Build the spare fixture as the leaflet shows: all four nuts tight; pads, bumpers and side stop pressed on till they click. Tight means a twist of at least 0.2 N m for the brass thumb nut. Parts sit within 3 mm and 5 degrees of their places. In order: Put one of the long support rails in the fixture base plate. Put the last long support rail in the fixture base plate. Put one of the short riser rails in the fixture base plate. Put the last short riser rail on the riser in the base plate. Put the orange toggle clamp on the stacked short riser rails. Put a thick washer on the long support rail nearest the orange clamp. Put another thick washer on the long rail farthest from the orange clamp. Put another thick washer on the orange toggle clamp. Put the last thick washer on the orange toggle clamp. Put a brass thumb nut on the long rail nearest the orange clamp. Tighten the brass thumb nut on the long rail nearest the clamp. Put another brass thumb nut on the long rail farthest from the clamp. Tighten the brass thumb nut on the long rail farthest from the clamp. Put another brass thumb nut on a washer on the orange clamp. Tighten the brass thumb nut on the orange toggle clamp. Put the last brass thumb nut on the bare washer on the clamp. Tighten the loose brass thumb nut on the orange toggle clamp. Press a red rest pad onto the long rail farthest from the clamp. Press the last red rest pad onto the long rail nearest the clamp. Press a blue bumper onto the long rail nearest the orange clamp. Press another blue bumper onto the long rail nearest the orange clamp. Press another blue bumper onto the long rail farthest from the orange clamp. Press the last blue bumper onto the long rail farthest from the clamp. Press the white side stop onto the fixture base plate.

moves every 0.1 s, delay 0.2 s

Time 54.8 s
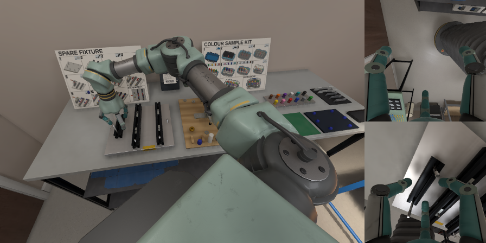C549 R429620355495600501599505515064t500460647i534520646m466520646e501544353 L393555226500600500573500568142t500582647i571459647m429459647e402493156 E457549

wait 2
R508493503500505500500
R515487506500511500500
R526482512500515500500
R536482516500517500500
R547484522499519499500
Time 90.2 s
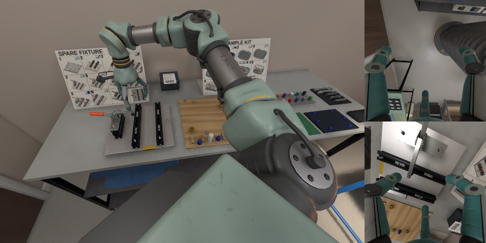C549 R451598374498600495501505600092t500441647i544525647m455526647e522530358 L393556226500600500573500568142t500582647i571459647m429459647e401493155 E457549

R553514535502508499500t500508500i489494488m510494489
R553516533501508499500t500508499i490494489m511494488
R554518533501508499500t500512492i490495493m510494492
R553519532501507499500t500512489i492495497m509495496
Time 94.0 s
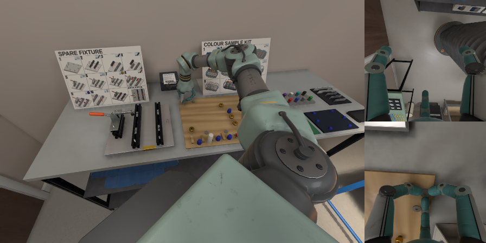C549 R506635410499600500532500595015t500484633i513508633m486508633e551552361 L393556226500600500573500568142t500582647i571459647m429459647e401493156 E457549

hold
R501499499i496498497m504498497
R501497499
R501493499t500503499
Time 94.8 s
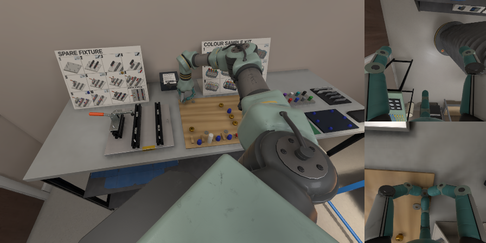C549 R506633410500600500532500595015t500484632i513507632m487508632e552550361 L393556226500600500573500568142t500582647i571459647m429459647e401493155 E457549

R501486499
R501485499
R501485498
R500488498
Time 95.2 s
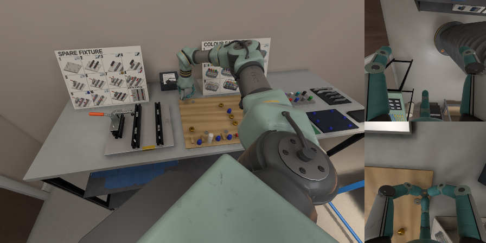C549 R506628410499600500532500595015t500484632i513507632m487508632e553548360 L393556226500600500573500568142t500582647i571459647m429459647e401493155 E457549

R500492499
R500496499
hold
hold
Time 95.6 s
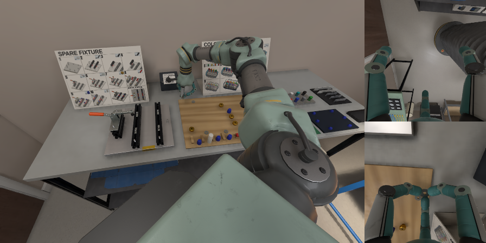C549 R506625410500600500532500595015t500484632i513507632m487508632e553547360 L393556226500600500573500568142t500582647i571459647m429459647e401493155 E457549

hold
hold
R499498498
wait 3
R498490495
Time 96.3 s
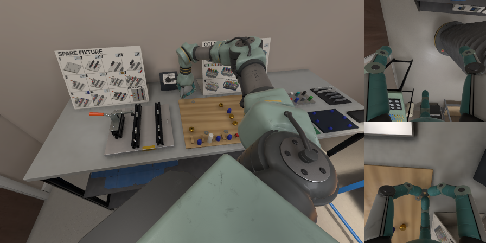C549 R506625410500600500532500595015t500484632i513507632m487508632e553547360 L393556226500600500573500568142t500582647i571459647m429459647e401493155 E457549

R495481490
R489474481
R482474472
R475476461
R470479454
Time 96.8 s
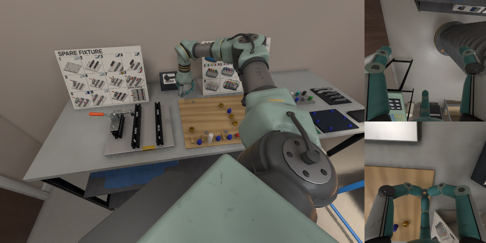C549 R504620407499600500532500595015t500484632i513507632m487508632e554544360 L393556226500600500573500568142t500582647i571459647m429459647e401493155 E457549

R467483449
R465486448
R465490447
R464492447500501500500t500503498i497498498m503497498e477492502
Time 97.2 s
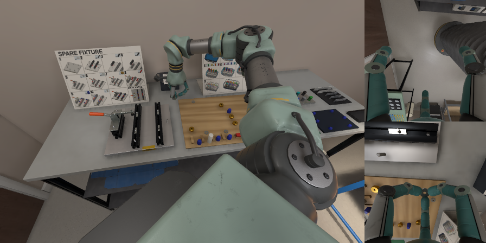C549 R493613392500600501532500595015t500484632i513507632m487508632e555539359 L393556226500600500573500568142t500582647i571459647m429459647e401493156 E457549

R465496447e472493502
R464497447
R464500447499500500500
R464501447
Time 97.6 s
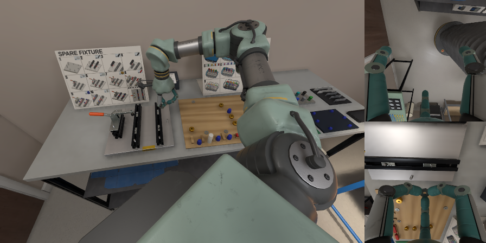C549 R479610370500600501533499594015t500484632i513507632m486507632e545535360 L393556226500600500573500568142t500582647i571459647m429459647e401493156 E457549

R464504447
R465505448
R467507451
R470508455
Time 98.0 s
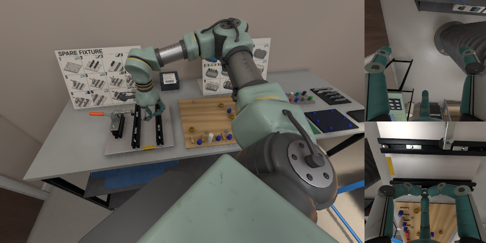C549 R467611353500600501533499594015t500484632i513507632m486507632e535535360 L393556226500600500573500568142t500582647i571459647m429459647e401493156 E457549

R476510462
R481511470
R488512480500501500500
R493512488
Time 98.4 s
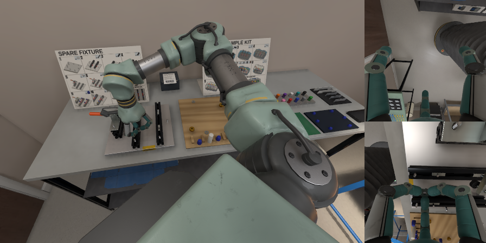C549 R455614335500600500533500594015t500484632i513507632m486507632e518538358 L393556226500600500573500568142t500582647i571459647m429459647e402493156 E457549

R497507494
R500503498499500501500
hold
hold
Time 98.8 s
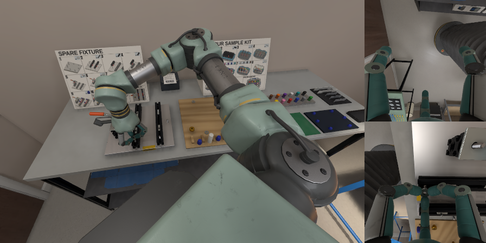C549 R452618331501600500534499594015t500484632i513507632m486507632e514540357 L393556226500600500573500568142t500582647i571459647m429459647e402493156 E457549

hold
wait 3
R502499501
hold
hold
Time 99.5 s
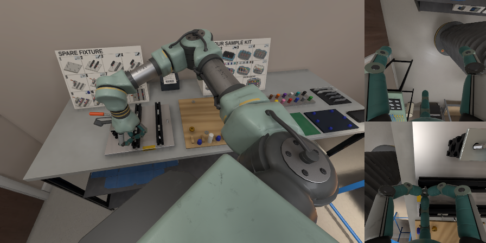C549 R451619331500600500534500594015t500484632i513507632m486507632e514541358 L393556226500600500573500568142t500582647i571459647m429459647e402493156 E457549

Ri498497499
hold
hold
R502500500501500500500
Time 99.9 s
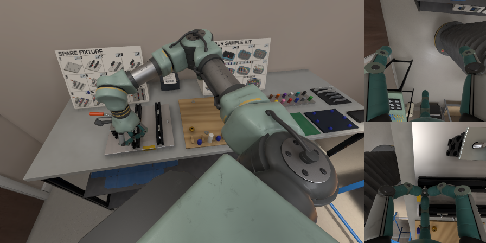C549 R452619331500600500534500594015t500484632i513507632m486507632e514541358 L393556226500600500573500568142t500582647i571459647m429459647e402493156 E457549

R502502500
R502505500
R501506499
R501506500
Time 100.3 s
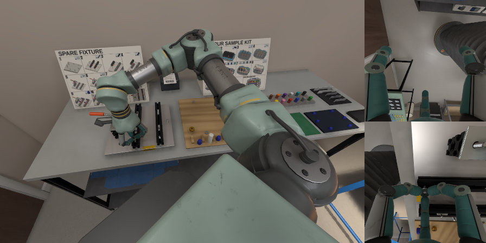C549 R452619332500600500534500594015t500484632i513507633m487507632e514541358 L393556226500600500573500568142t500582647i571459647m429459647e402493156 E457549

R501505500
R502503500
hold
hold
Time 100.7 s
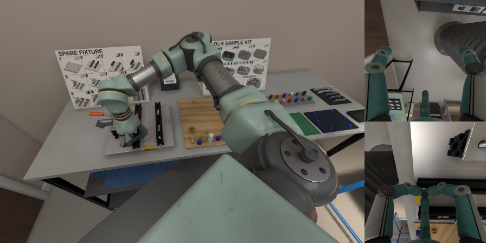C549 R452621332500600500534500594015t500484632i513506633m486507632e514543358 L393556226500600500573500568142t500582647i571459647m429459647e402493156 E457549

hold
R501502499
R501505499
R501506499
R501505500
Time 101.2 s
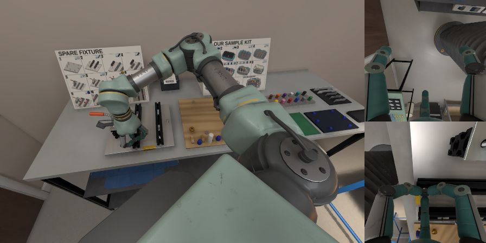C549 R452622332500600501534500594015t500484632i513506633m486507632e514543358 L393556226500600500573500568142t500582647i571459647m429459647e402493156 E457549

Ri497498498
Ri497499498m503498498
Rt500501500i499500500m501500500
Rt500499500i501500500m499501500
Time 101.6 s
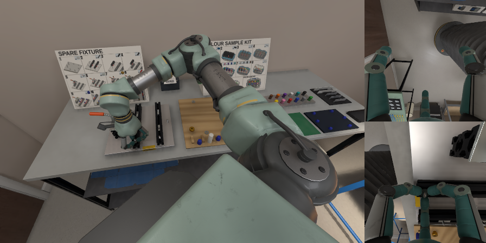C549 R452624331500600501534500594015t500484632i513506632m486507632e514544358 L393556226500600500573500568142t500582647i571459647m429459647e402493156 E457549

Rt500498500i502501500m498501500
Rt500496500i504502500m497502500
Rt500495500i504503500m496502500
Rt500495500i504503500m497502500
Ri503502501
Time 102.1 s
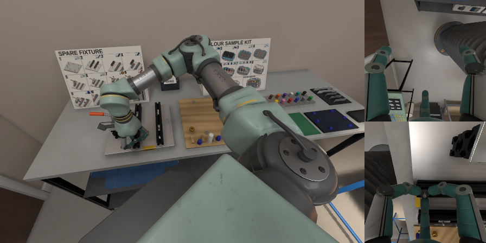C549 R452624331500600500534500594021t500481632i516508632m484509632e514545358 L393556226500600500573500568142t500582647i571459647m429459647e402493156 E457549

Rt500498501
R501496500
R501493500
R501487500t500501500
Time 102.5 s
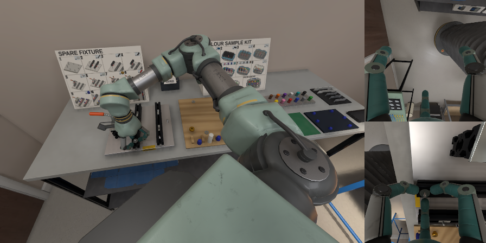C549 R452624331500600500534500594027t500477633i518509633m482510632e514544358 L393556226500600500573500568142t500582647i571459647m429459647e402493156 E457549

R501484500i500501500
R501484500
R502487499
R502491499
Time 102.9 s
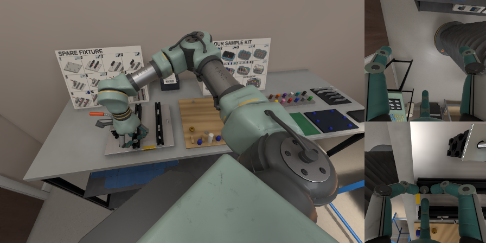C549 R452620332500600501534500594027t500478633i519510633m482510632e514541358 L393556226500600500573500568142t500582647i571459647m429459647e402493156 E457549

Rm500501501
hold
Rm500501500
hold
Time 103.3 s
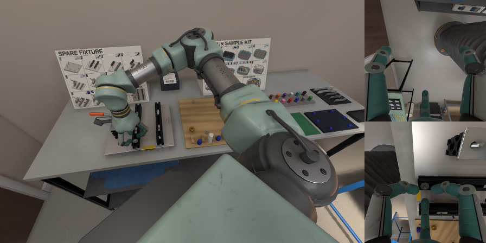C549 R452618331500600501534500594027t500478633i519510633m482511633e514540358 L393556226500600500573500568142t500582647i571459647m429459647e402493156 E457549

R502498501
R506493505
R511487511
R520485521
R529487530t500498500i502501500m498501500
R537491540
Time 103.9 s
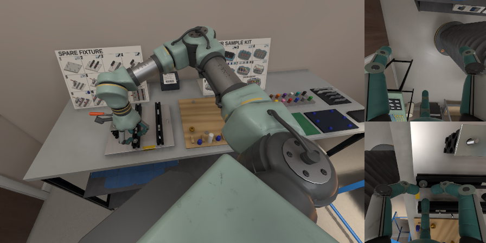C549 R454615334500600501534500594027t500478633i519510633m482511632e519538359 L393556226500600500573500568142t500582647i571459647m429459647e402493156 E457549

R542494545t500499500
R544496548
R545497549
R544498549500499500500
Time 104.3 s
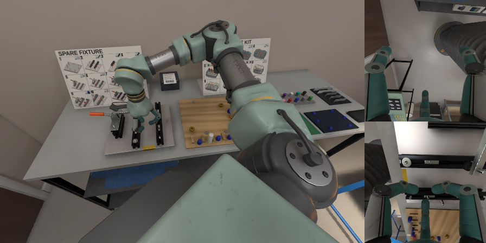C549 R465612346500600500534500594031t500476633i520511633m480512633e532536360 L393556226500600500573500568142t500582647i571459647m429459647e402493156 E457549

R544499548
R544501547
R544503547
R544505547
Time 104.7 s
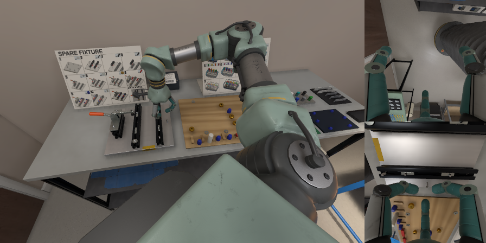C549 R481612364499600500533500594031t500477633i521511633m480512633e550537360 L393556226500600500573500568142t500582647i571459647m429459647e401493156 E457549

R544506548
R543506547
R543508546
R540509542
